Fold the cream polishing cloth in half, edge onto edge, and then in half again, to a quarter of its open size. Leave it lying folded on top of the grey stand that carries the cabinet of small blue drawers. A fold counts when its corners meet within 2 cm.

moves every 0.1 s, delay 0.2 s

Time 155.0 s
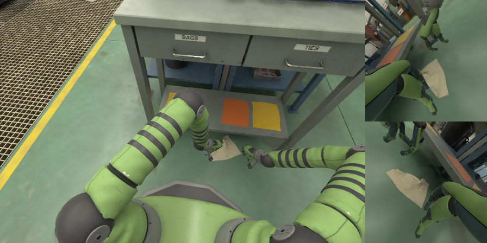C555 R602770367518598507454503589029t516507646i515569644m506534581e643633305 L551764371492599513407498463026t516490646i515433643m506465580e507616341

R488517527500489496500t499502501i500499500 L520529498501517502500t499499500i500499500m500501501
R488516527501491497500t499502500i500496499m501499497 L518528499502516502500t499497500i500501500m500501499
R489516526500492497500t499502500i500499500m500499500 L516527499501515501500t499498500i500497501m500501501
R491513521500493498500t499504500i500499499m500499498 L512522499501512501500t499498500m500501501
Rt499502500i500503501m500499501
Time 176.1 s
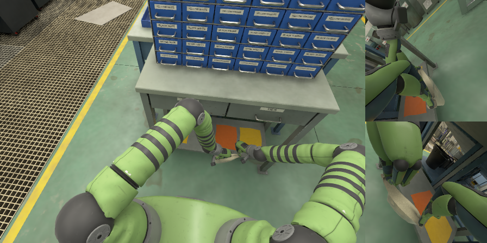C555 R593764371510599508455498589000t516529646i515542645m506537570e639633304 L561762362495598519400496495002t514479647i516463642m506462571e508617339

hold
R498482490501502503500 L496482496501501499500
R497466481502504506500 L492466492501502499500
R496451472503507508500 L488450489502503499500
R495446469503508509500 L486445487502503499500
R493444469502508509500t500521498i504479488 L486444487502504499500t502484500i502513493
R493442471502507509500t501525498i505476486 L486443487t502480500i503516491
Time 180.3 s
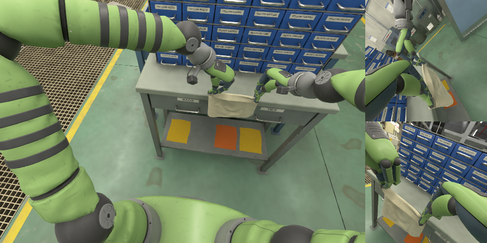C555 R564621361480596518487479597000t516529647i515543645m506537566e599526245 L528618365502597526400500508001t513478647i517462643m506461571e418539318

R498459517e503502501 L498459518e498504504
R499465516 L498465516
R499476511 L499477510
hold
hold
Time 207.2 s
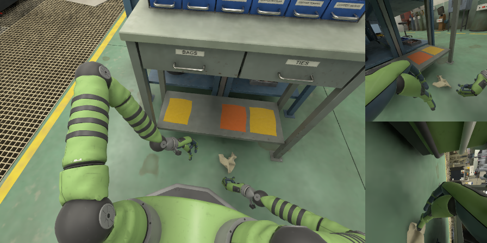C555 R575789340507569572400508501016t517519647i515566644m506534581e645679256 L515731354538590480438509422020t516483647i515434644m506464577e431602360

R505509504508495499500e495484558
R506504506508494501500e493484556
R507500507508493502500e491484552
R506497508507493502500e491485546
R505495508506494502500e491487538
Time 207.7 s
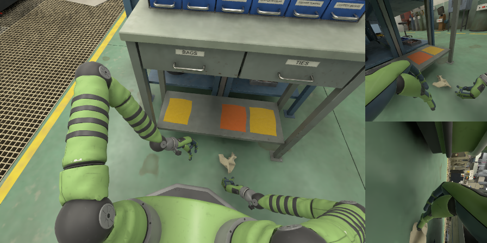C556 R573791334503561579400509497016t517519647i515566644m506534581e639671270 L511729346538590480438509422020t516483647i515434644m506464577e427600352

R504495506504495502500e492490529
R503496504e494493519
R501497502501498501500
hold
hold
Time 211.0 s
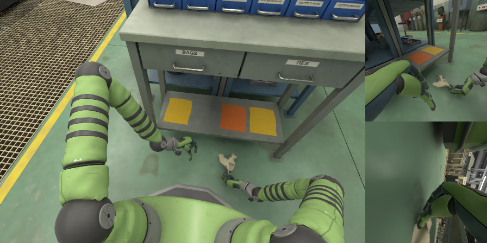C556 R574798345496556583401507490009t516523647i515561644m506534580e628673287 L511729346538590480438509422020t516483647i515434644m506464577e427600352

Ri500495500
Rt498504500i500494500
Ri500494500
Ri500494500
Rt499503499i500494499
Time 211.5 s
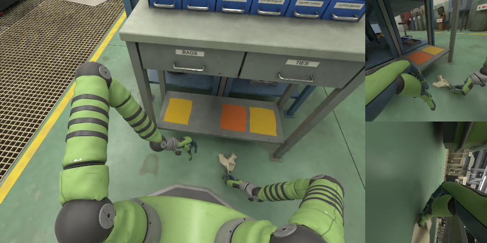C556 R574798345496556583401507490002t516527647i515554644m507534580e628673287 L511729346538590480438509422020t516483647i515434644m506464577e427600352

Ri500494499
Rt499503499i500495500
Rt499505499i500496500
Rt498505499i500495500
Rt498505499i500494499
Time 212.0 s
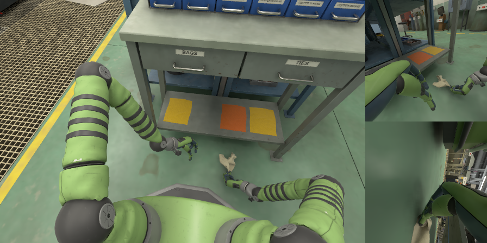C556 R574798345496556583401507490000t516529646i515546644m507534580e628673287 L511729346538590480438509422020t516483647i515434644m506464577e427600352

Rt498501500i500497499
Rt499507500i502491496m500499499
Rt499513499i503486493m500500496
Rt499518499i503483492
Rm500500496
Rm500500496
Rt500517498
Rm500500496
Rm500500496
hold
Rm500500496
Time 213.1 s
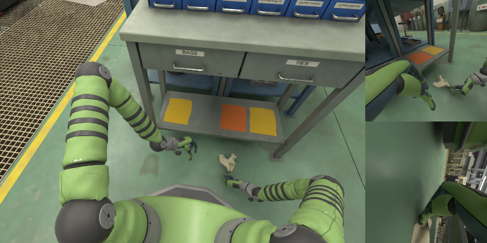C556 R574798345496556583401507490000t516532646i515545645m506536576e628673287 L511729346538590480438509422020t516483647i515434644m506464577e427600352

Rm500500496
R500499501i503483491
Rt499516498i504482491m500500496
hold
Rm500500496
Rm501500496
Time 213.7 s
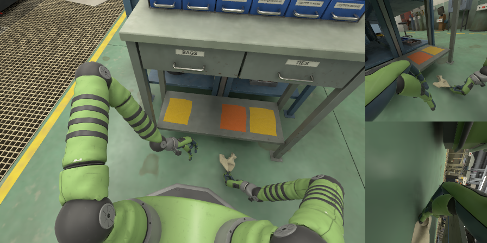C556 R574798345496555583401507490000t518534646i521546646m506536573e628673287 L511729346538590480438509422020t516483647i515434644m506464577e427600352

Rt501511500i491490495m501500496
Rt501505500i490495497
Rt502503500
Rt505505500i498490496
Ri501490496
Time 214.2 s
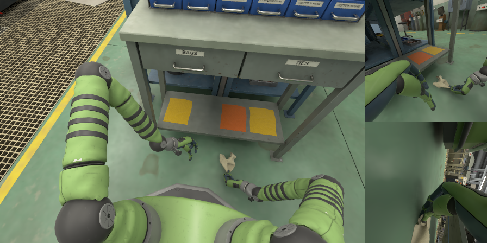C556 R574798345496556583401507490000t509536645i517543645m505536571e628673287 L511729346538590480438509422020t516483647i515434644m506464577e427600352

R500497500
R500489500497501500500
R500481501495502500500m502500497
R499473503492504500500
R499468504490505500500
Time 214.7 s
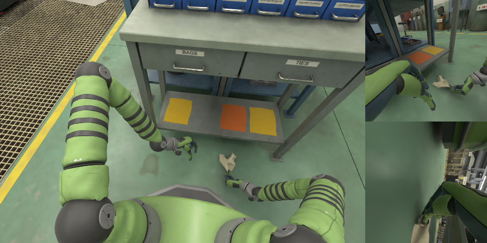C556 R574796345497557582401507491000t510534645i516543645m505536571e630671287 L511729346538590480438509422020t516483647i515434644m506464577e427600352

R498464505489505500500e520465503
R498461505488505500500
R498458506487506501500t502511499i501487494m501501496
R497460505488506501500t501510499
R497470504491504501500t500512499i502486493
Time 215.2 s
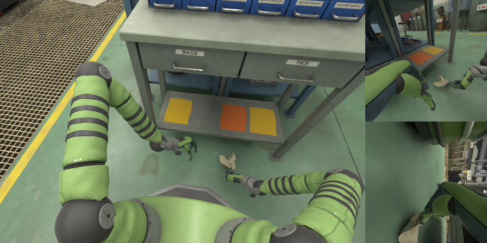C555 R577784354502570572400506498000t515533646i514546646m506535570e641660296 L515731354538590480438509422020t516483647i515434644m506464577e431602360

R498483502t500509500i502488495
hold
hold
hold
hold
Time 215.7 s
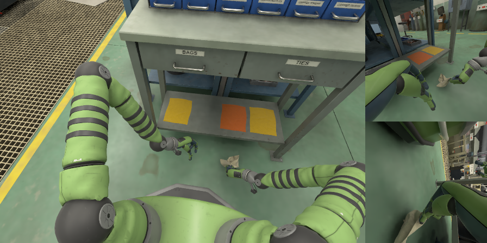C555 R577779355504574567400505500000t516533646i514546646m507535570e643652298 L515731354538590480438509422020t516483647i515434644m506464577e431602360

Rt499509499
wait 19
R498486501496505503500 L498501501498499497500
R496473503493511507500 L497503502497498495500
R494462504489515511500 L495505503495497493500
R493458504488517512500 L495505503495496492500
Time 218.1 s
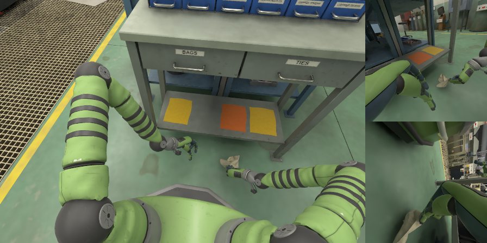C555 R576774355505577564400501506000t516533646i514546646m507536569e644650298 L514732354541589479440509421020t516483647i515434644m506464577e429604360

R493457504488517513500 L495506503494496492500
R492456504488518513500 L495506502494496491500
R493457504488518513500 L495506503494496491500
R493457504488518513500 L495506503494496491500
R493457505488517513500 L495506503494496492500
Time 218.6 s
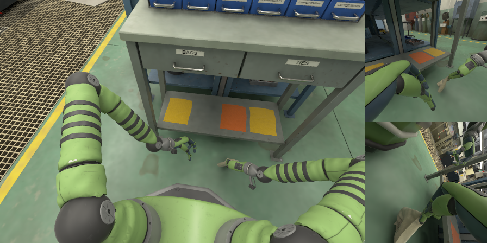C555 R573759356504587549405488530000t516533646i514546646m507536569e647637299 L513734355551582475445509417020t516483647i515434644m506464577e417613358

R492457505488517513500e504467499 L495506503494496492500
R492457506488517513500e503467499 L495506502494496492500
R491458505488517513500e502468500 L495506502495496491500
R491458506488517513500e500468500 L495506502495496491500
R490458506488518513500e499466501 L495506502495496491500
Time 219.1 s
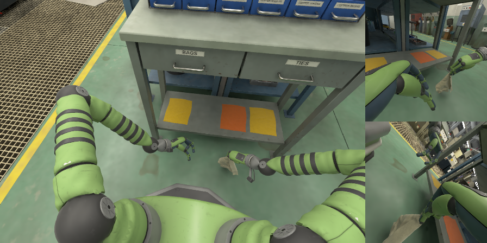C556 R567742349499594535417480551000t516533646i514546646m507536569e644622291 L508734348560575472449508414020t516483647i515434644m506464577e401622346

R491458506488518513500e497467501 L495506503494496492500
R491457506487518513500e497465500 L495506502494496492500
R491458506487517513500e497465499 L495506503494496492500
R490459506488517513500e496467499 L495507502494495491500
R491461506488517512500e495468499 L495506503494495491500
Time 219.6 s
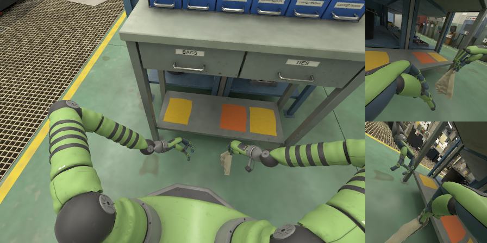C555 R566727358488598518437478575000t516533646i514546646m507536569e647610299 L511738357570564470455507411020t516483647i515434644m506464577e394637346

R491462507488518512500 L495507503494495492500
R492464507488518513500 L495507504495496492500
R491466507488517513500 L495508504495496492500e489526483
R491467507488517513500 L496508504495496491500e493523486
R492468507488517513500 L496508503494496491500e497519490
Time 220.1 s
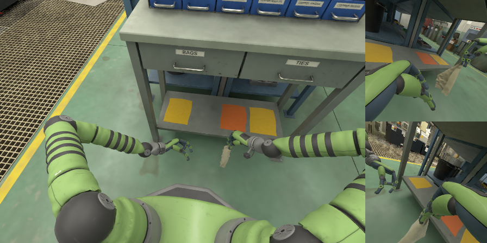C556 R558712352476597508458482589000t516533646i514546646m507536569e642596291 L506738351578555470461505408020t516483647i515434644m506464577e384646331

R492468507488518513500 L496508503494496492500e501515495
R492469507488518513500 L496508503494496492500e503511498
R492469506488517513500 L496508504494496492500e505512499
R492471506488516512500 L496507503495496492500
R494478504491512509500 L497506502496497494500
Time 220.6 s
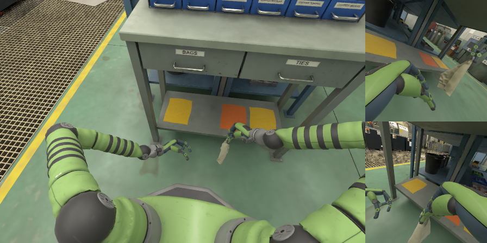C555 R558702363460592500482492598000t516533646i514546646m507536569e643589298 L508743360585543470466502406020t516483647i515434644m506464577e388654336

R496487502
hold
hold
hold
hold
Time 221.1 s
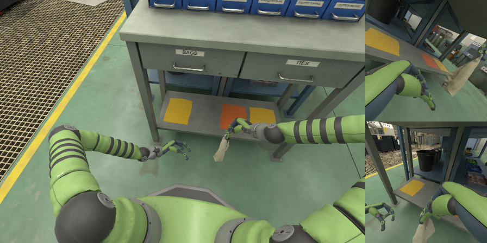C556 R552694356453588497493499600000t516533646i514546646m507536569e637582289 L504742353588537471469500405020t516483647i515434644m506464577e385654328

hold
hold
hold
hold
hold
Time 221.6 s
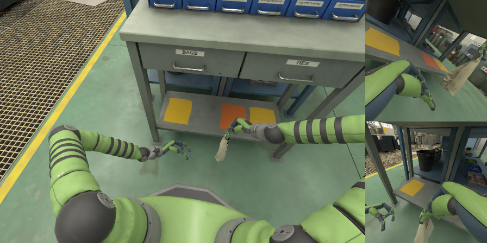C556 R553694356453588497493499600000t516533646i514546646m507536569e637582289 L504742353588538471469500405020t516483647i515434644m506464577e385654328

hold
hold
hold
hold
hold
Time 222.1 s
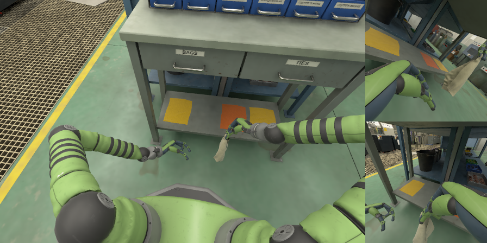C556 R553694356453588497493499600000t516533646i514546646m507536569e637582289 L504742353588538471469500405020t516483647i515434644m506464577e385654328

hold
hold
hold
hold
hold
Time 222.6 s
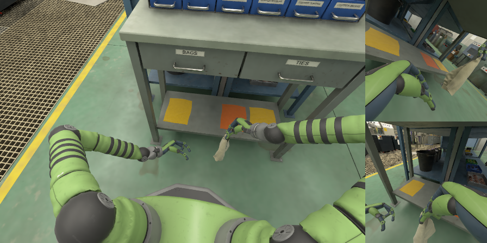C556 R553694356453588497493499600000t516533646i514546646m507536569e637582289 L504742353588538471469500405020t516483647i515434644m506464577e385654328

hold
hold
hold
hold
hold
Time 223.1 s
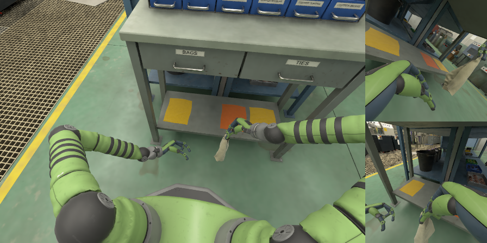C556 R553694356453588497493499600000t516533646i514546646m507536569e637582289 L504742353588538471469500405020t516483647i515434644m506464577e385654328

hold
hold
hold
hold
hold
